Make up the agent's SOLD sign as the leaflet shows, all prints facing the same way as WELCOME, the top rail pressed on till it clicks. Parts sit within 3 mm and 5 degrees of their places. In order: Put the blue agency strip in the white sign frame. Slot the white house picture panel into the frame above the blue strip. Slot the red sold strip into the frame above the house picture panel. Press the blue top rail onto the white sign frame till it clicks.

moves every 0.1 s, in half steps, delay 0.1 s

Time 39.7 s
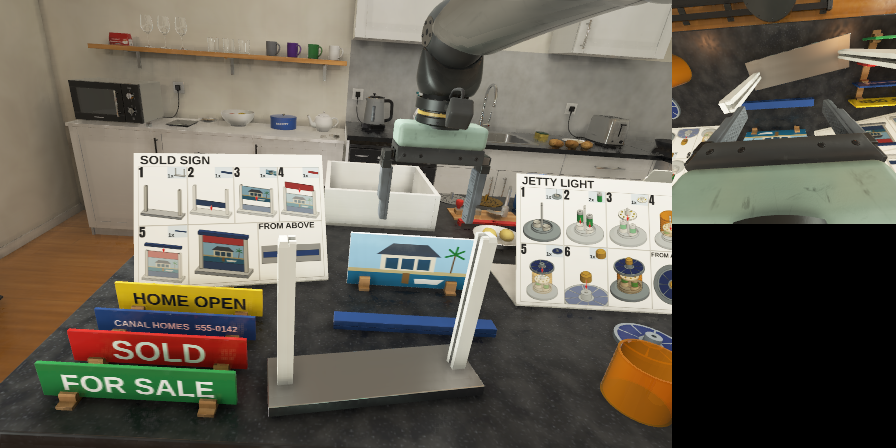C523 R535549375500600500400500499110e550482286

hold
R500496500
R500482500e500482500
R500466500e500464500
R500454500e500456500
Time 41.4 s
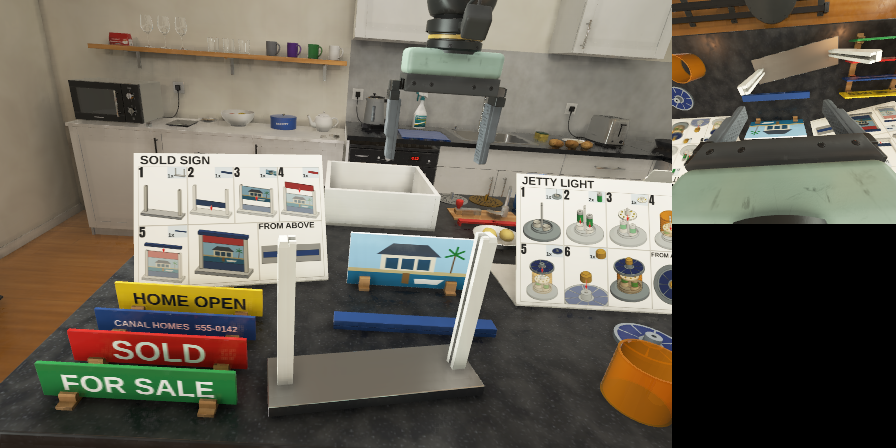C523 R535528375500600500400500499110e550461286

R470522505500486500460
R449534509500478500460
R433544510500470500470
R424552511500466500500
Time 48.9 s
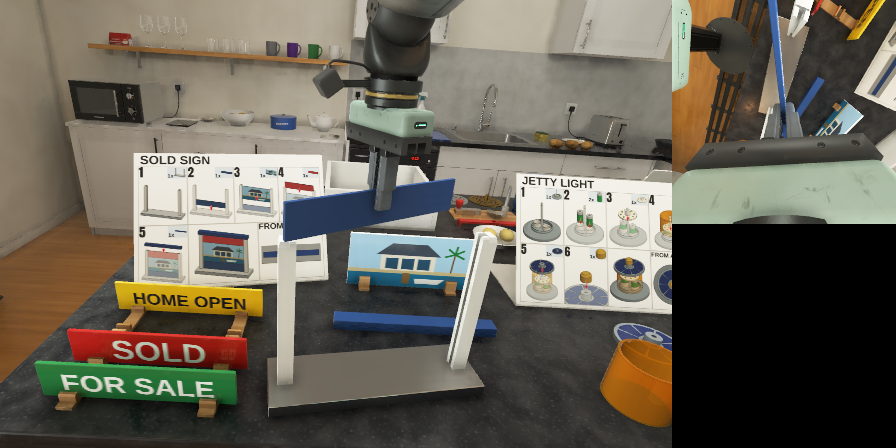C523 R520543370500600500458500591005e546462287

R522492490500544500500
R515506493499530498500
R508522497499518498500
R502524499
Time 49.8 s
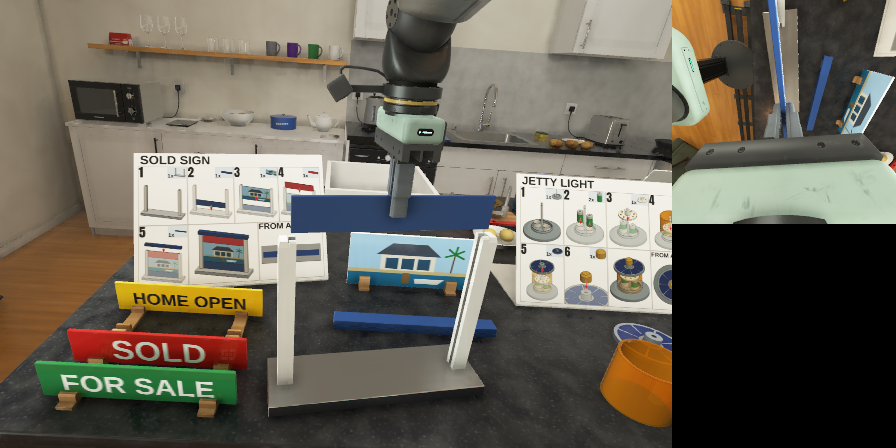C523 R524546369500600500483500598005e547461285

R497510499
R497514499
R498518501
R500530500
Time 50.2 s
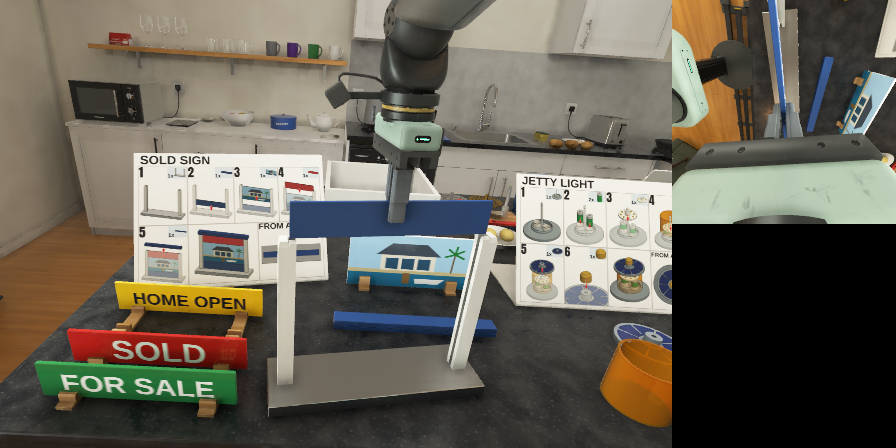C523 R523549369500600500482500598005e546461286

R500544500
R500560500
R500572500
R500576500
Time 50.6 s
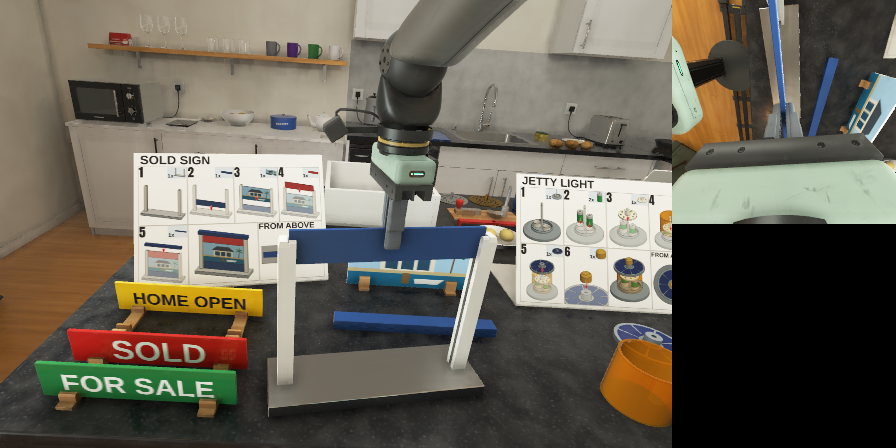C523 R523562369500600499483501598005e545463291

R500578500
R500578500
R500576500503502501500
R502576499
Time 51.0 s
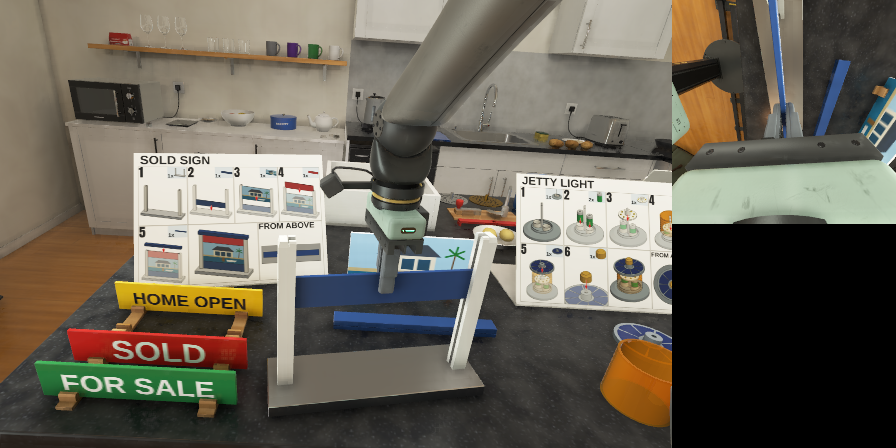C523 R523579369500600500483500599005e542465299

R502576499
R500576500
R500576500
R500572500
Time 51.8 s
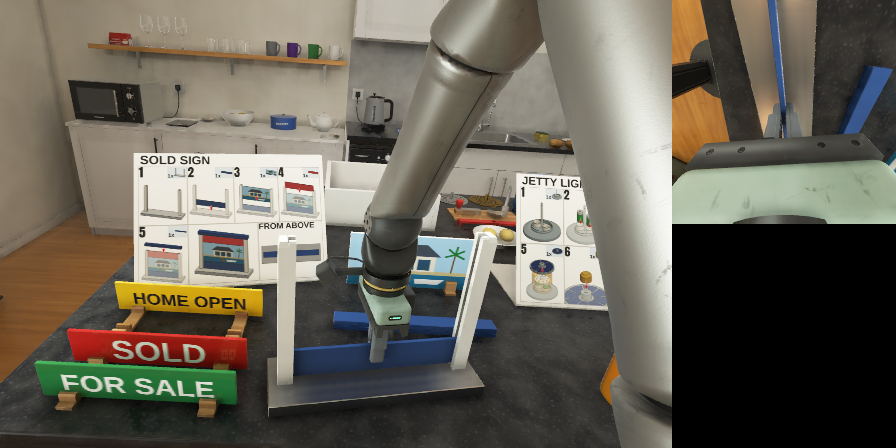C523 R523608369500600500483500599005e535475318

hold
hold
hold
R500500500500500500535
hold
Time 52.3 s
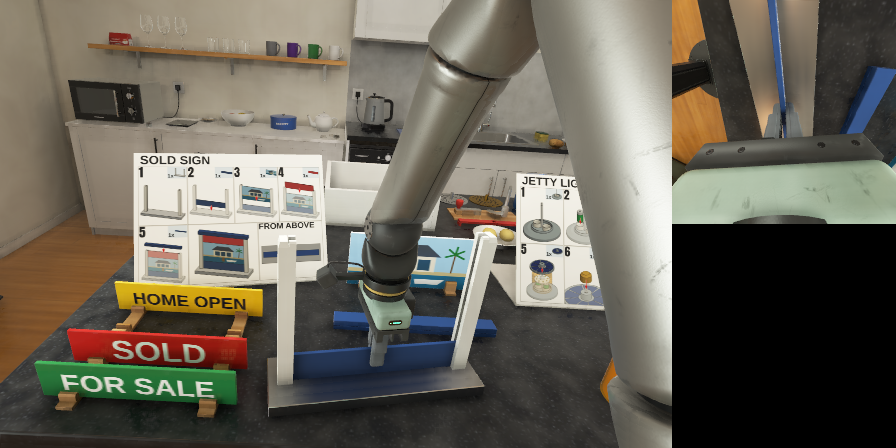C523 R523609369500600501483499599006e535475318

hold
hold
R500490500
R500470500
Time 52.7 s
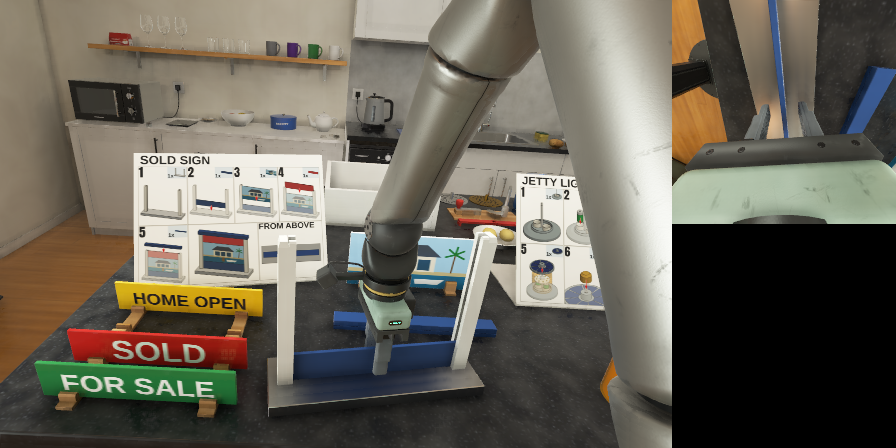C523 R523608369500600501483499599040e536475318

R502450506
R506436517500502500500
R516440542500504500500
R526454574498506501500
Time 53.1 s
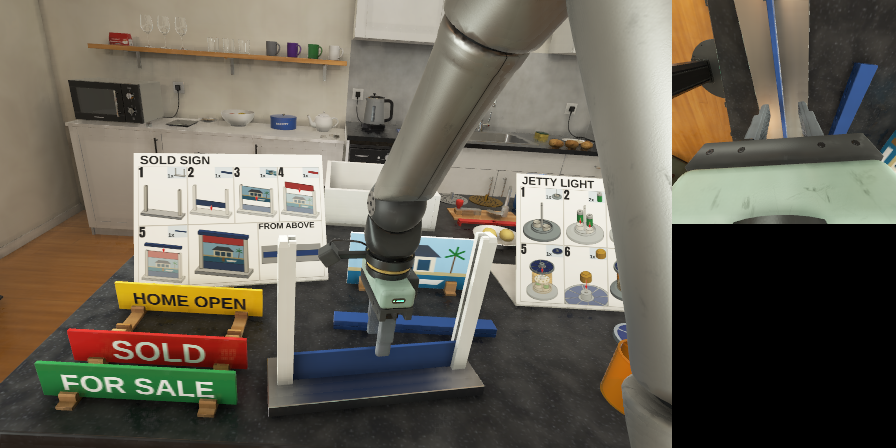C523 R524597372500600501484499599040e538471312

R535468594497506499500e517520541
R538472599499506498500
R537472598500506500500
R535472599501506502500
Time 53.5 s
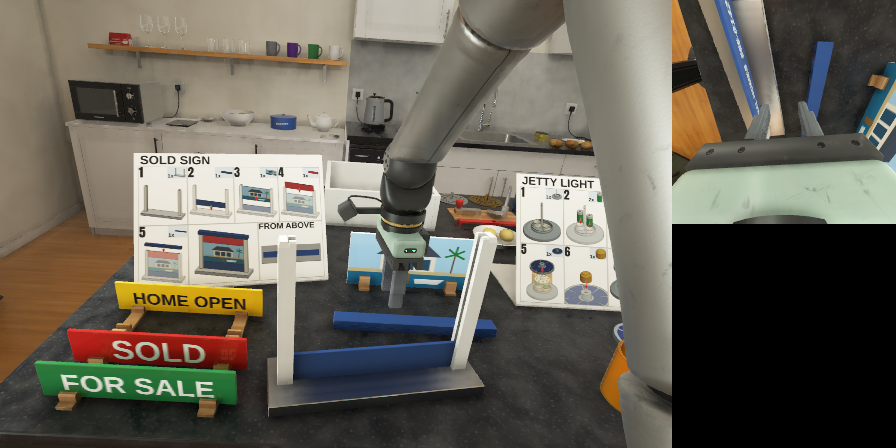C523 R533588395500600500489500599040e541477322

R535472599502508499500
R537474598502508499500
R537476598500506500500
R538476599500506500500
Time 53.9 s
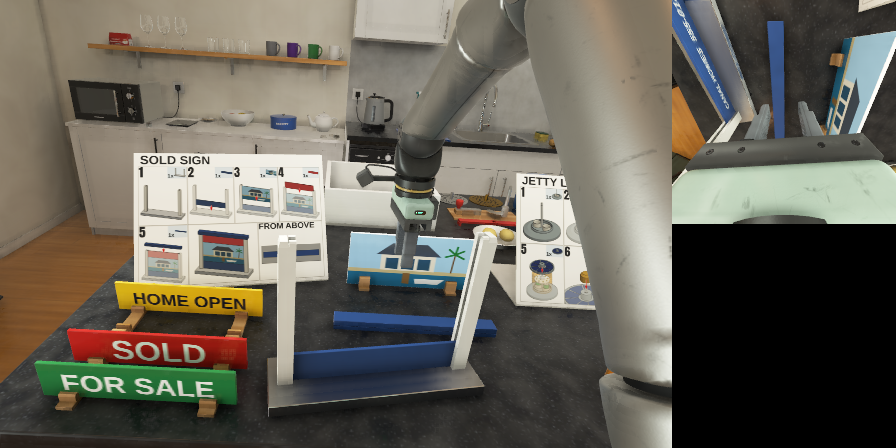C523 R540583414500600500494500600040e544487335

R537476598502508499500
R534478597503508501500
R528492580
R519512552500502500500
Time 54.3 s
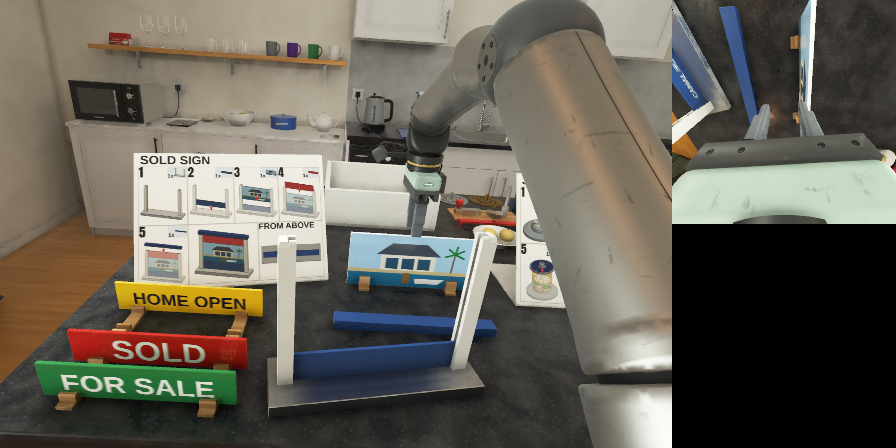C523 R549578437500600500500500600040e547503348

R510516527
R502510511
hold
hold
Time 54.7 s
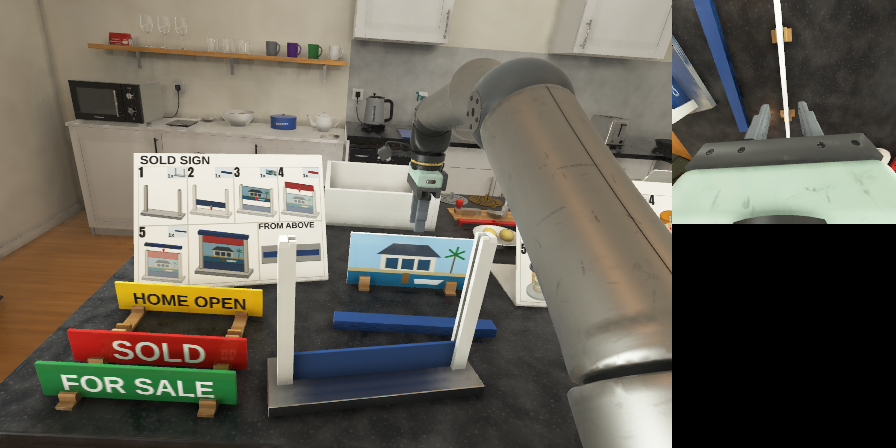C523 R550580441500600499500501600040e548508351

hold
R500514500
R501528502
R501540502500502500500
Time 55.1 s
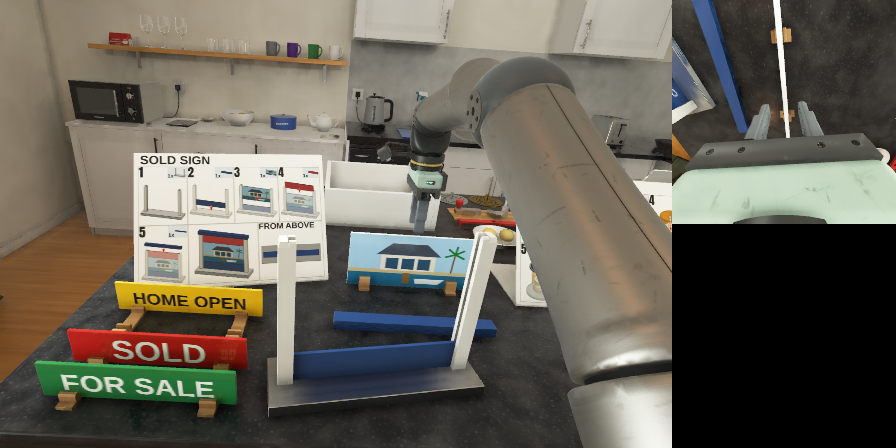C523 R550583441500600499500501600040e548509352

R500544500
R500540500
R501532502
R500520500
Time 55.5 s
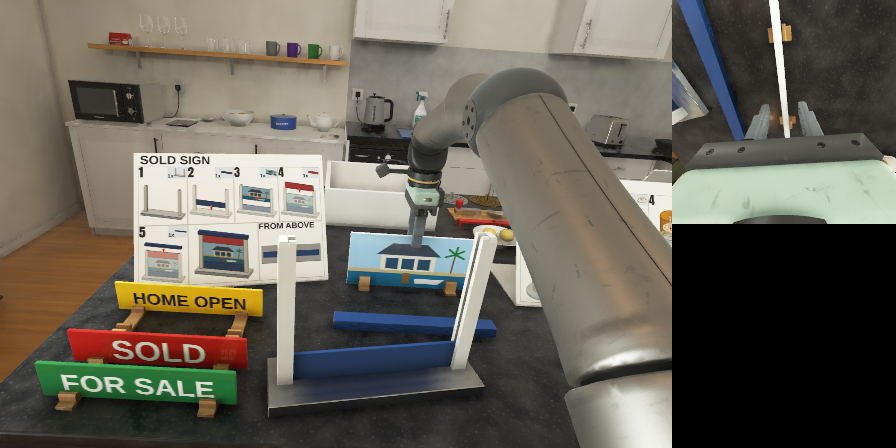C523 R550592441500600500501500600040e548512353

hold
hold
hold
R500500500500500500460
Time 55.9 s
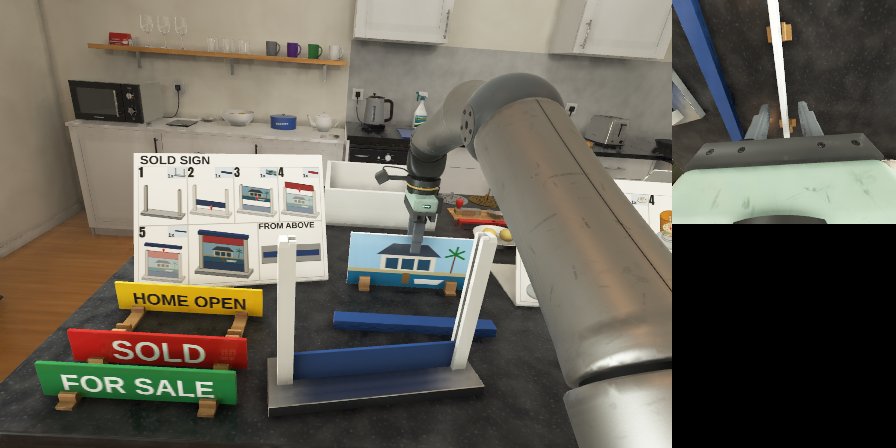C523 R550593441500600500501500600040e548512353

hold
hold
hold
R502496499
R502480499
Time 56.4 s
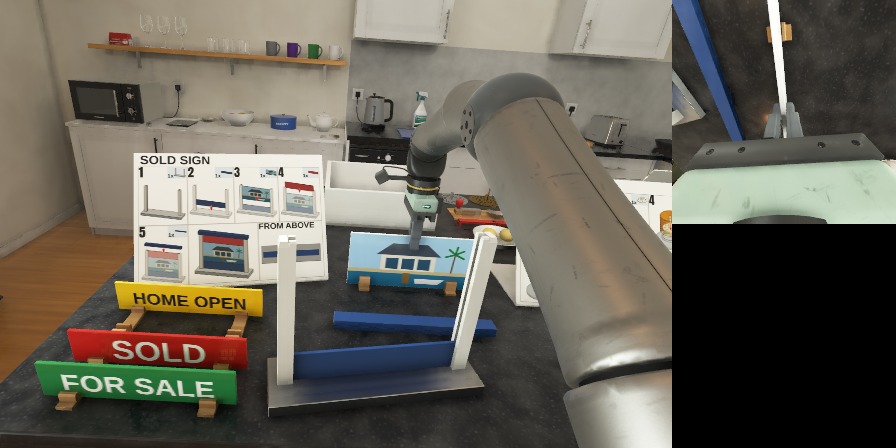C523 R550593441500600500501500600005e548512353

R500460500
R498444497500496500500
R496436491500486500500
R490434473500468500500
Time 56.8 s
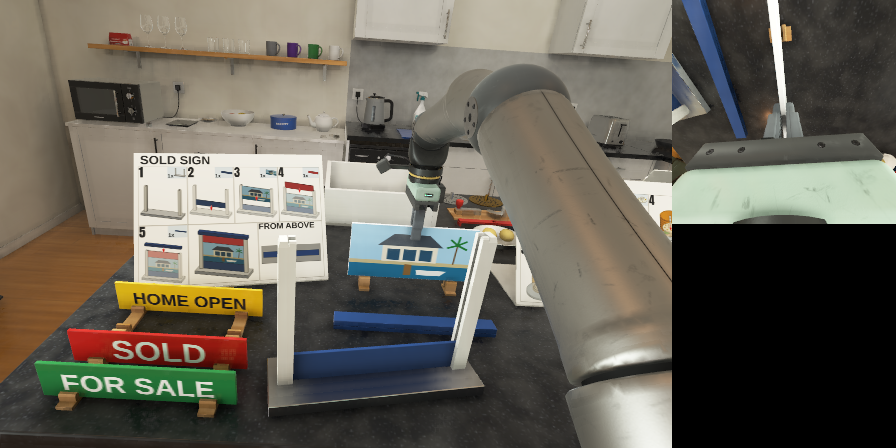C523 R550584440500600500498500600006e548507351

R484442458500450500500
R482448450500440500500
R482454450498438501500
R482456450498438501500
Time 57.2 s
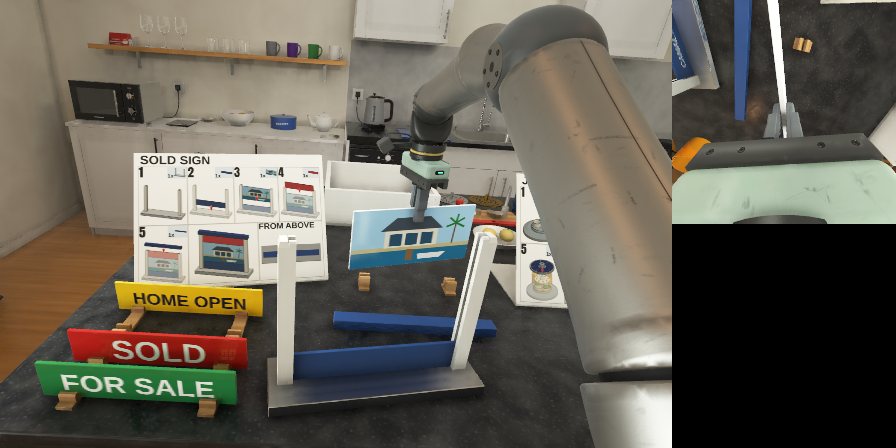C523 R546571431500600500460500592006e548493341

R482456450500438500500
R483456449499438498500
R481456448497440499500
R482456450498440501500
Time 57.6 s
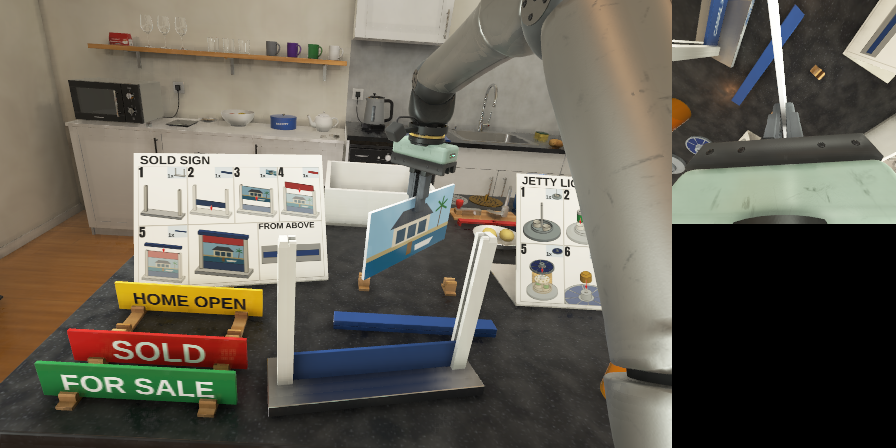C523 R542561420501600500422501562006e550482330

R482454450498438501500
R482456450500438500500
R480458451500440500500
R482456450498440501500
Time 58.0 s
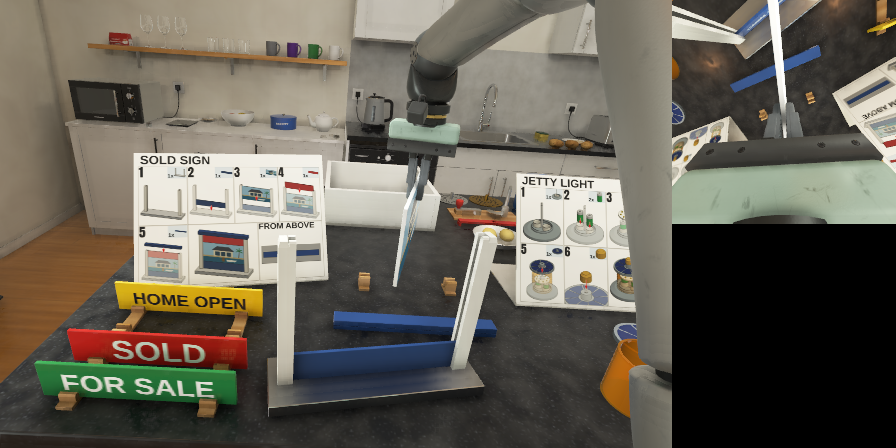C523 R537551407500600500401500513006e551474319

R483458452498438501500
R483458452499438498500
R482458450499440498500
R481458448498440501500
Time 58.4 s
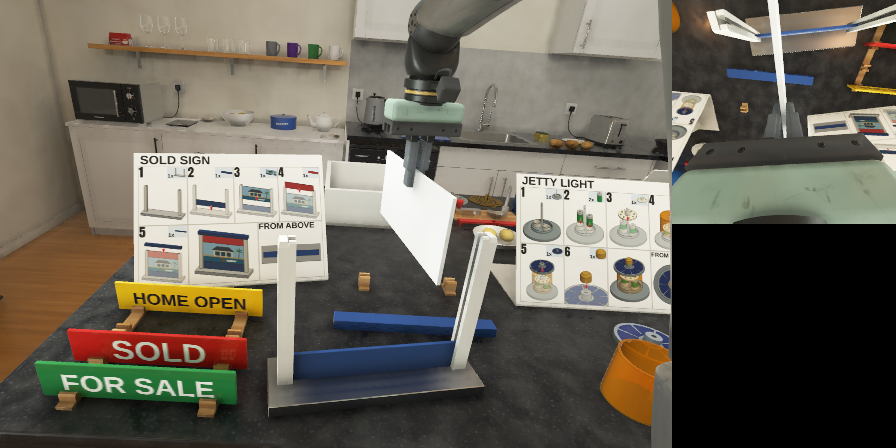C523 R534541396501600500406501466006e552468309

R482456447498438501500
R482456450498438501500
R482460450498438501500
R482462454498438501500
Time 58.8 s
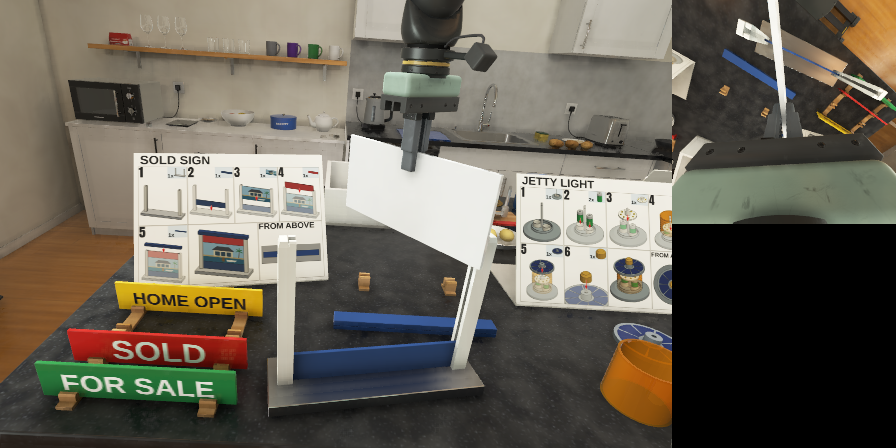C523 R530532384500600499433499426006e552464298

R483462456500440500500
R483466459500440500500
R485470462500438500500
R485474467501440502500
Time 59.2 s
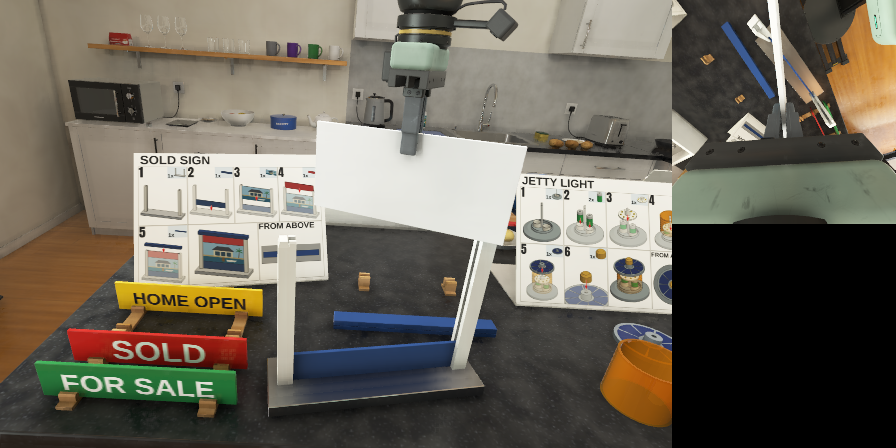C523 R526525376501600499469499405006e551462289

R488480470501444502500
R491490475500454500500
R494500483500464500500
R495516489500476500500
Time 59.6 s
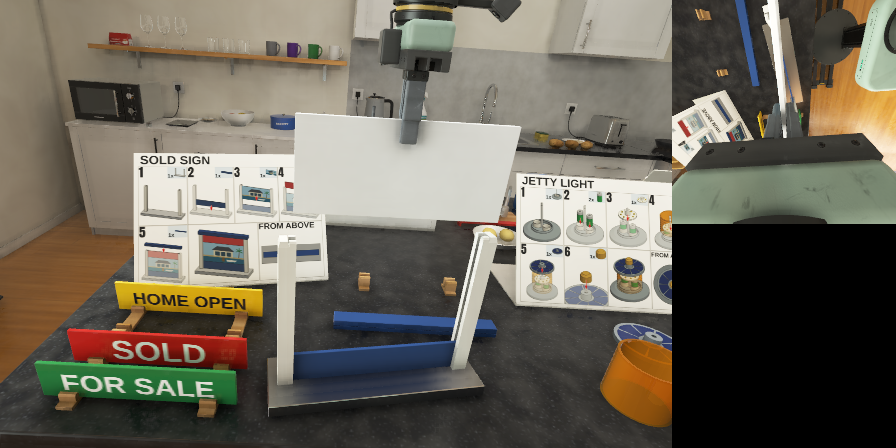C523 R524522370500600500508500400006e550461283

R497524495500488500500
R499518498
hold
R500498500
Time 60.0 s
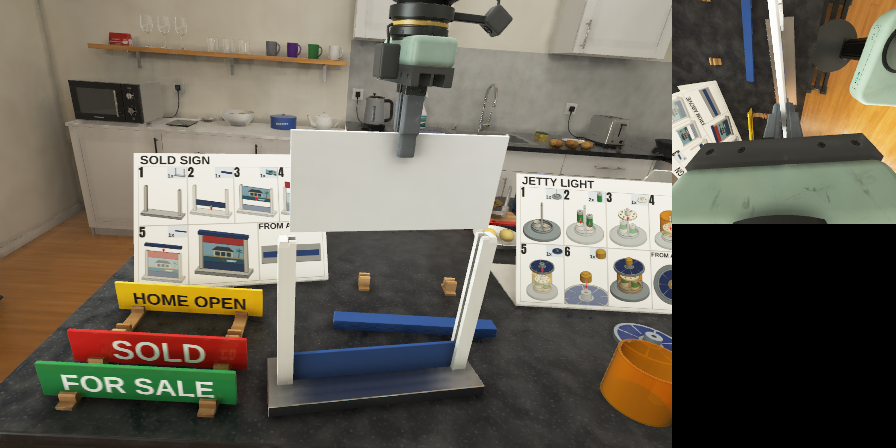C523 R523526369500600500517500401006e550461282

hold
hold
R500504500
R500510500
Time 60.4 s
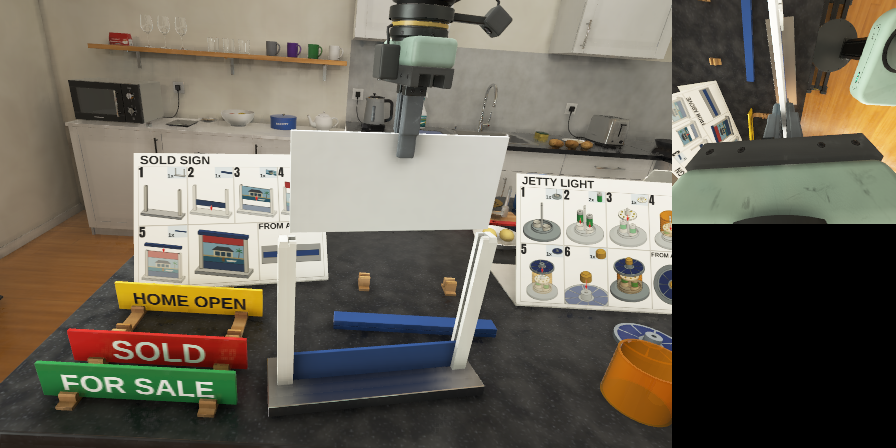C523 R523526369500600500517500401006e550461283

R499514503
R500516500
R500524500
R500536500
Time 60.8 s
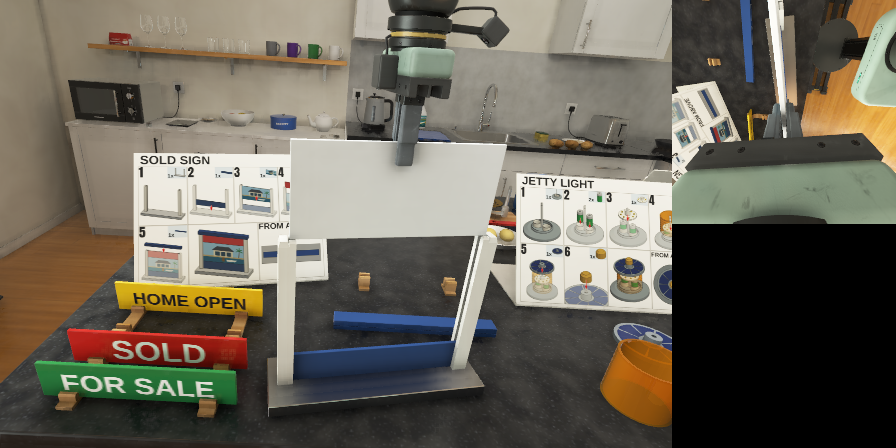C523 R523530369500600500517500401006e550461283

R500554500
R500566500
R500572500
R500572500
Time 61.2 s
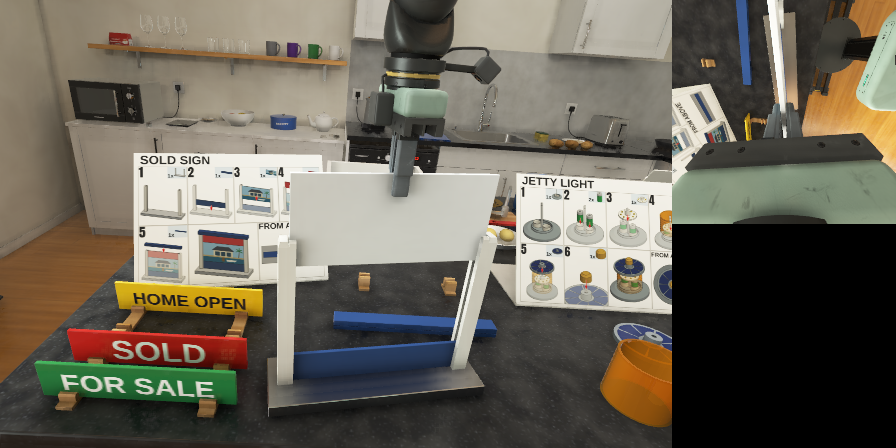C523 R523543369500600500517500401006e550461286

R500572500
R500572500
R500572500
R502572499
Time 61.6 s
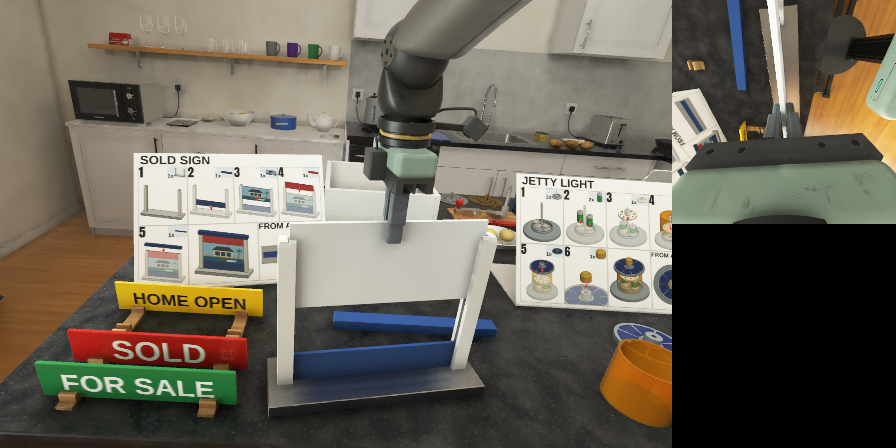C523 R523559369500600500517500401006e551463293

R500568500e510508534
R500560500501500502500
R502544499
R499526498
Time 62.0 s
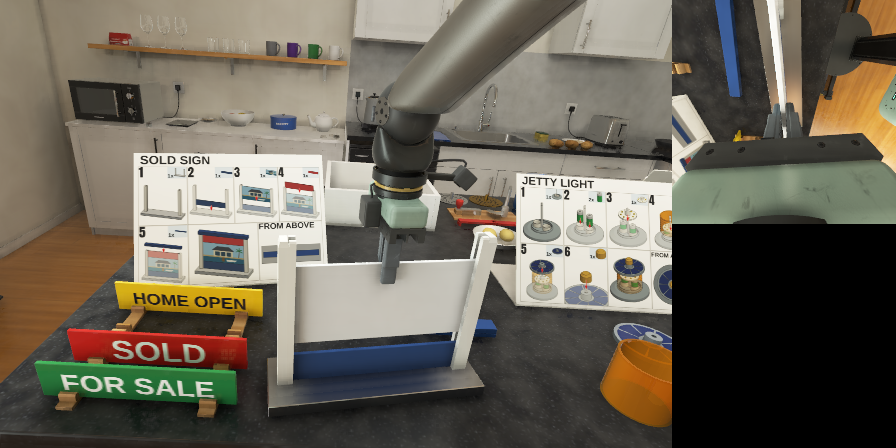C523 R523574369500600500517500401006e552465300

R500512500
hold
hold
hold
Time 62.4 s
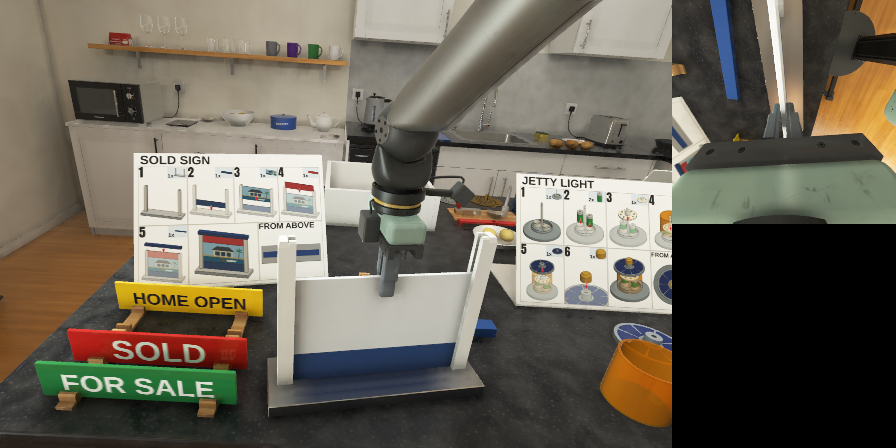C523 R523576369500600500517501401006e552465301

R500500500500500500534
hold
hold
hold
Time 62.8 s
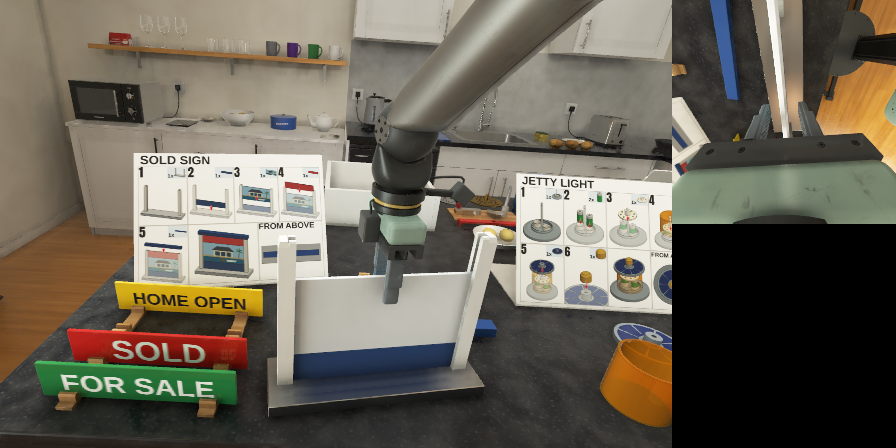C523 R523576369500600500517501401040e552465301

R500490500
R500472500
R494452502
R484440508
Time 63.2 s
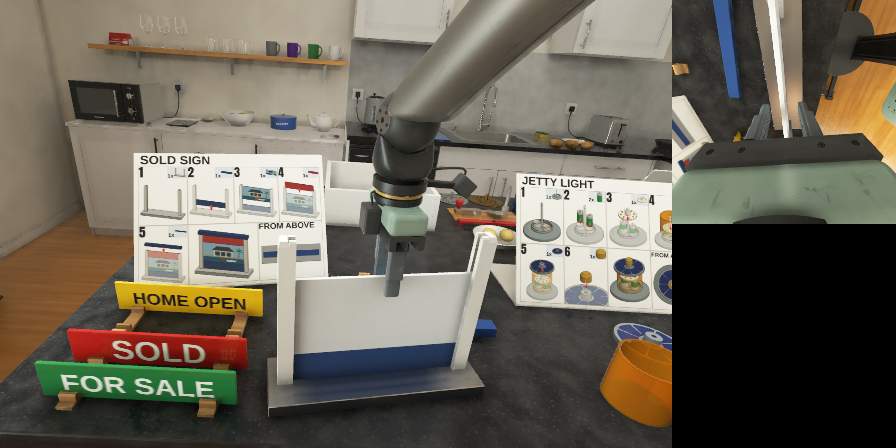C523 R522569369500600501517501401040e552464297

R460450519499502498500
R430472531497504499500
R408494538497506499500
R402508537500506500500
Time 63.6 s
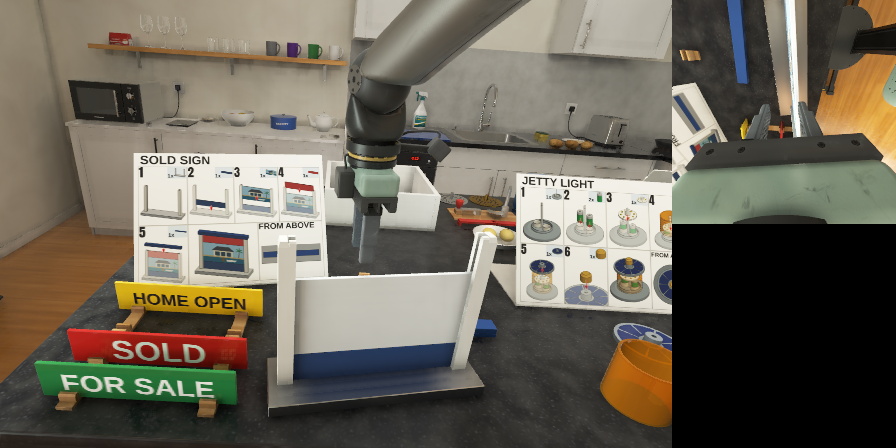C523 R509563375500600499514499401040e549466304

R404518532500506500500
R404524524500506500500
R402530514500506500500
R400534503500506500500
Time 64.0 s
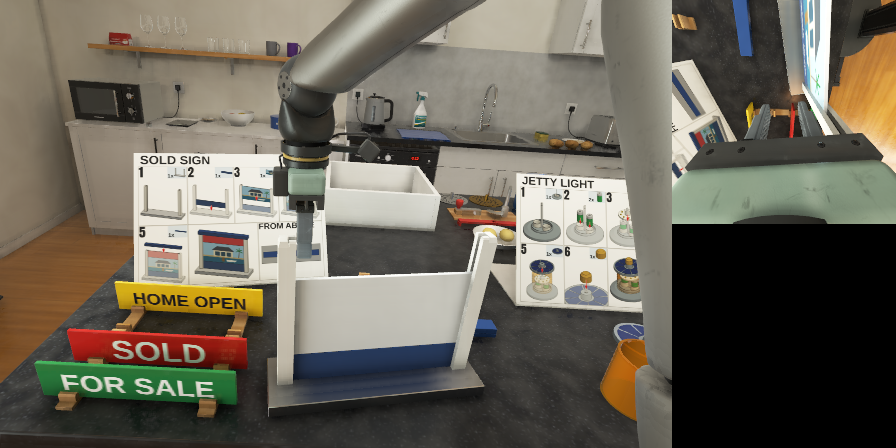C523 R484569380501600499509499400040e540474317

R402538497501506502500
R405540490501504502500
R406542484501504502500
R408548483501506502500
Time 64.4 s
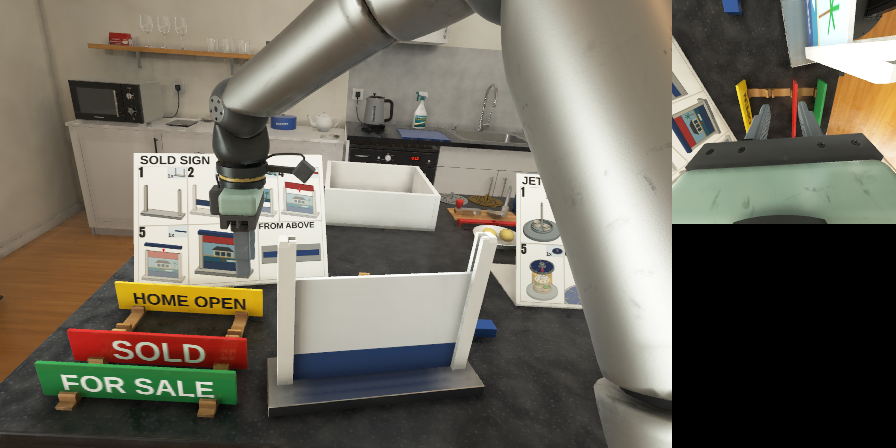C523 R465577378500600499505499400040e528482325

R411550481503506501500
R410550480503506501500
R413550480501504502500
R425548484501504502500
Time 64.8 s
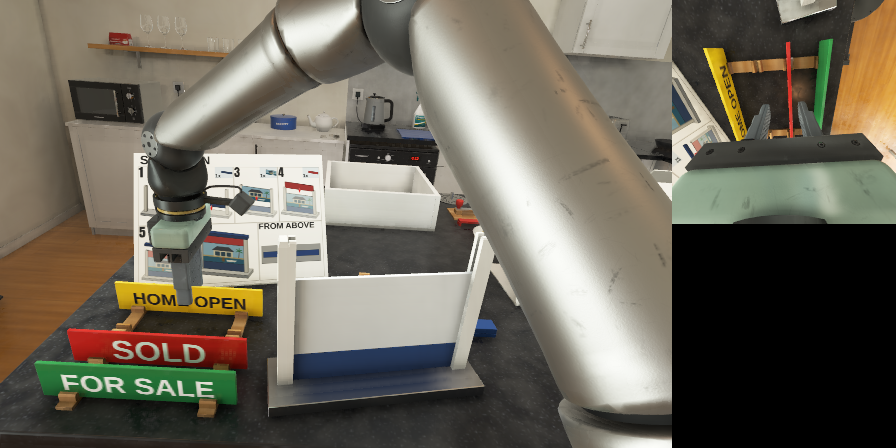C523 R446589374500600500501500400040e514492328

R444546487
R463542491500502500500
R483530496
R494514499
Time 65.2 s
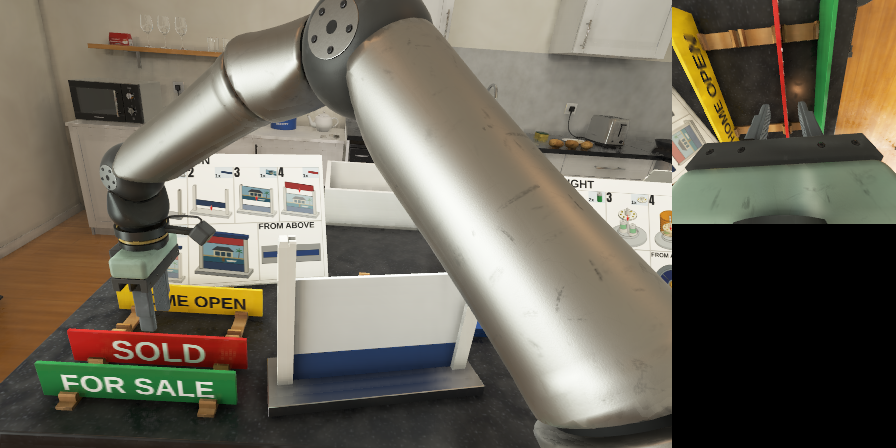C523 R437598372501600500499500400040e506499330

hold
hold
R501512502
R501528502
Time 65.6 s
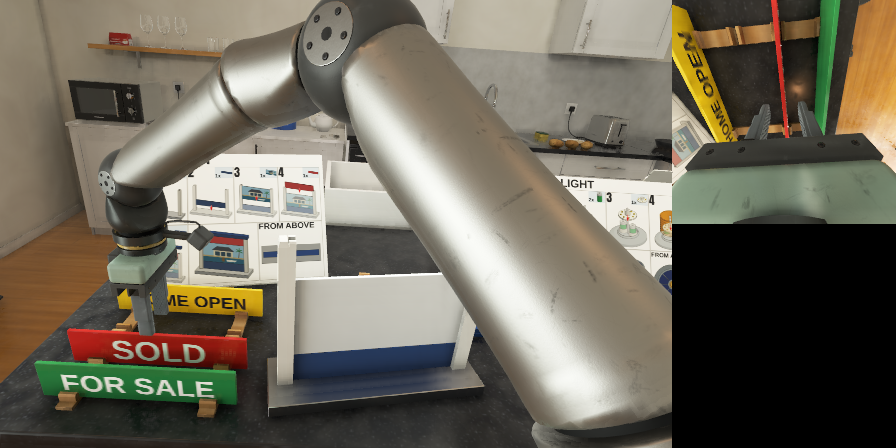C523 R437600372500600500499500400040e506499330

R500540500
R502544499
R502540499
R500532500
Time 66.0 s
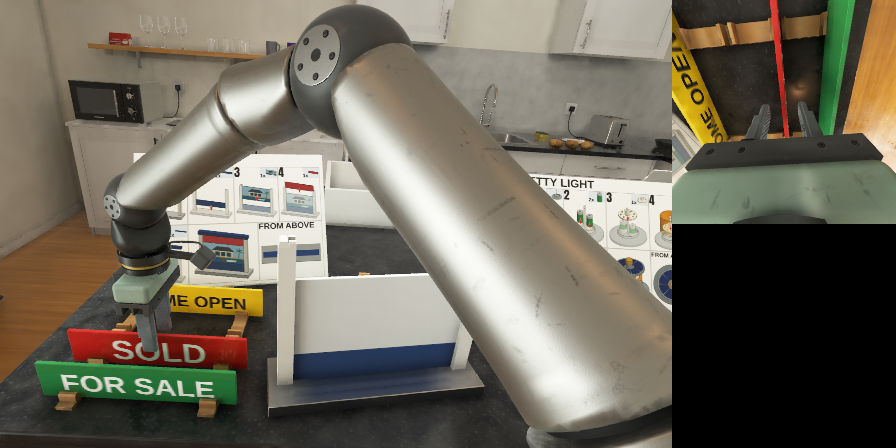C523 R437608372500600500499500400040e504503332

R499518498
hold
R500500500
hold
R500500500500500500460
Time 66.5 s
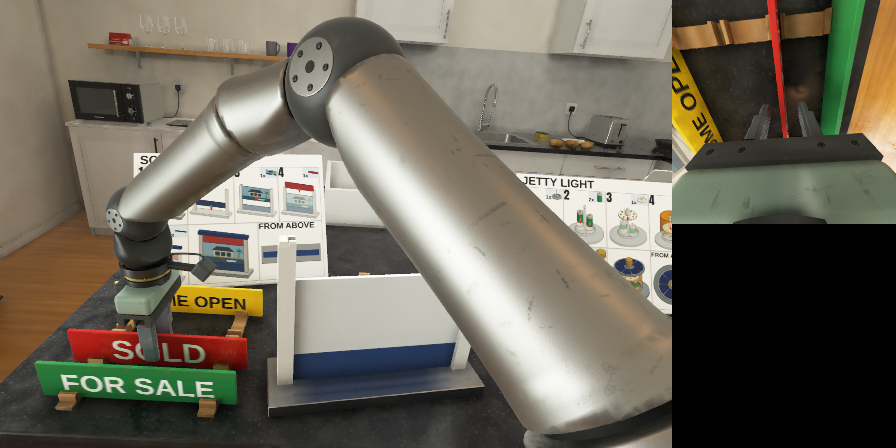C523 R437610372500600500499500400040e503504333

hold
hold
hold
R500496500
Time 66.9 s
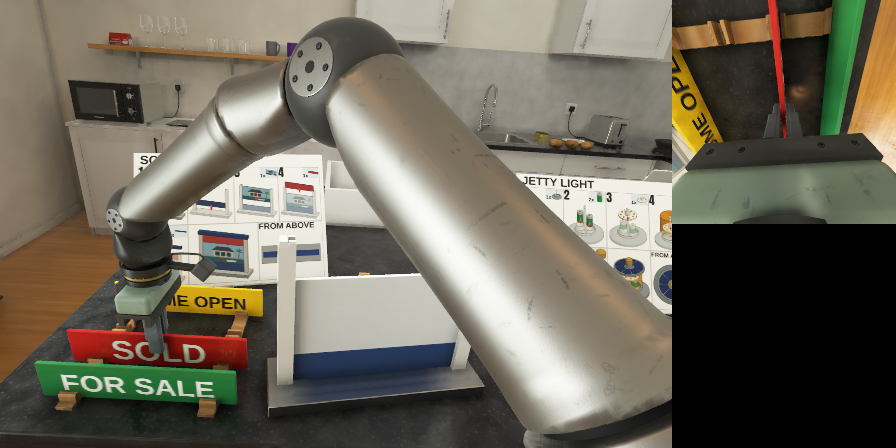C523 R437610372500600500499500400005e503504333

R500480500
R500462500
R501446502500502500500
R506438501500508500500
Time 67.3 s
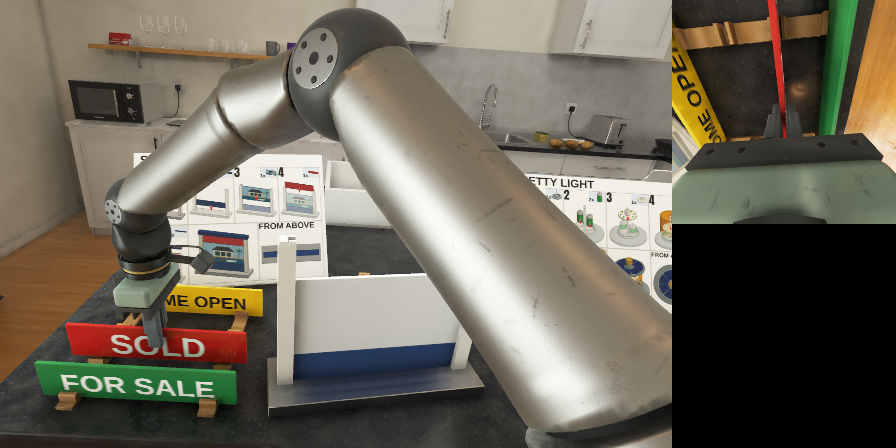C523 R437604372500600500499500400005e505501331

R522426500500526500500
R538420499500544500500
R546424501500554500500
R549434502498560501500
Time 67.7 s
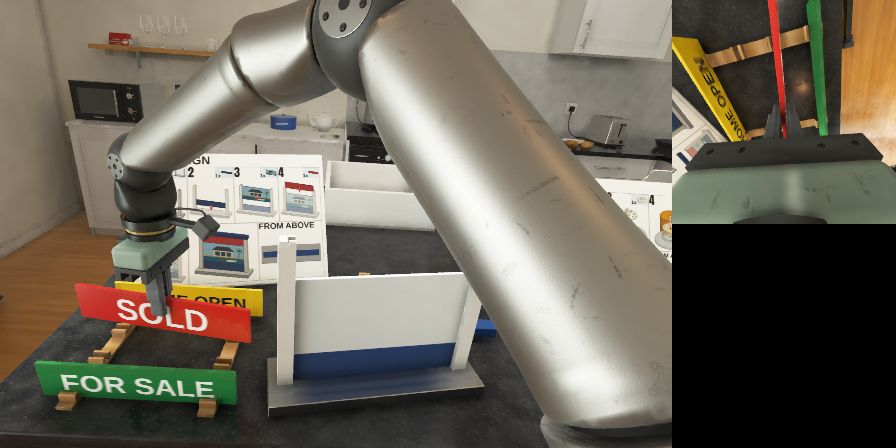C523 R444586372500600500469500405005e511489325

R549438502498560501500
R549440502499560498500
R548440500499560498500
R549438499498560501500
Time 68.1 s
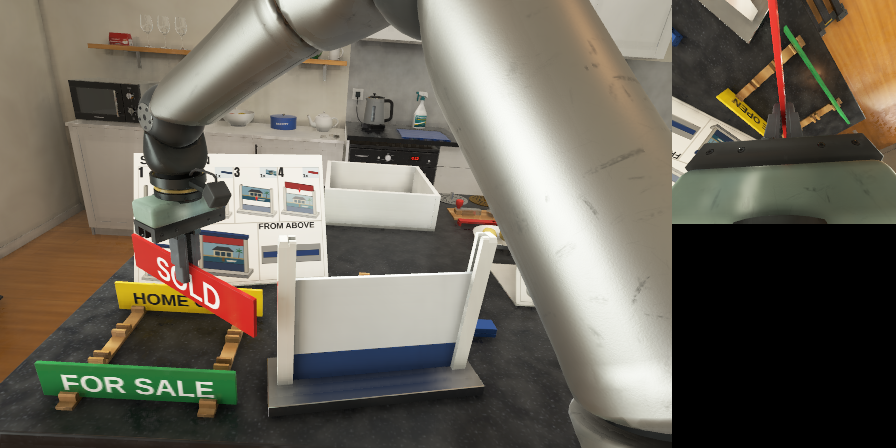C523 R453574372499600500433500426005e518480317

R550436501498560501500
R550436501499560498500
R547438503499560498500
R549438502498560501500
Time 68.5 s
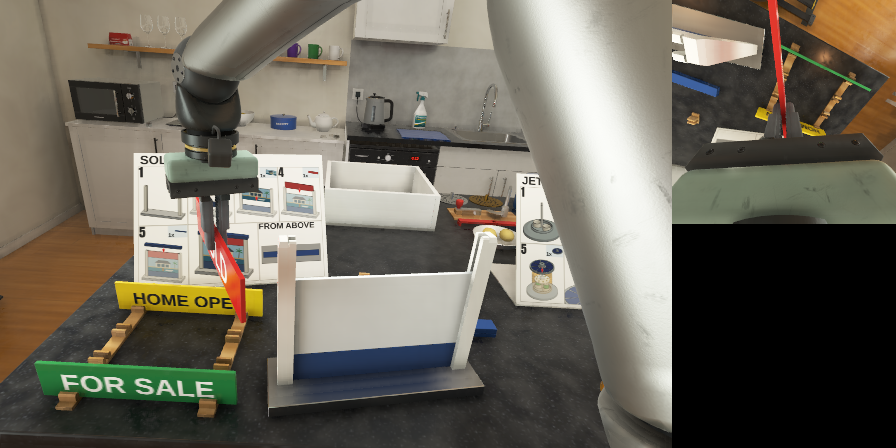C523 R465560372499600500407499464005e525473309

R550440501498560501500
R552442499498560501500
R552448499499558498500
R559454500499560498500
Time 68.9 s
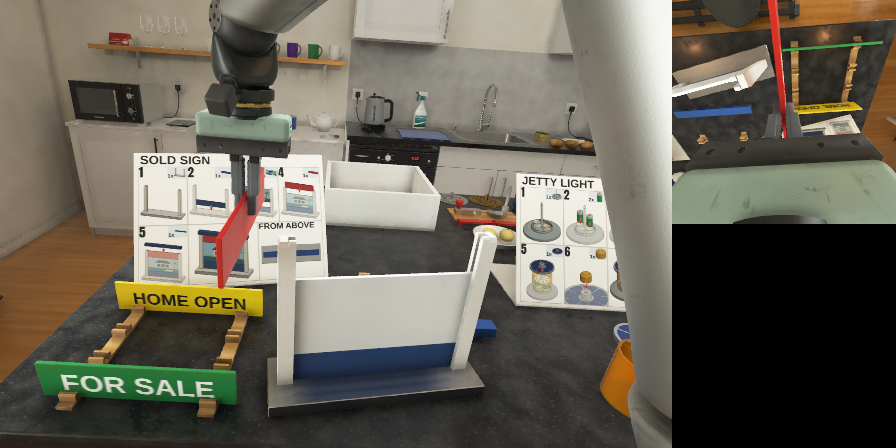C523 R478545373498600499401498516005e531468301

R563462497499560498500
R568470494499560498500
R572480494499560498500
R578486495499560498500
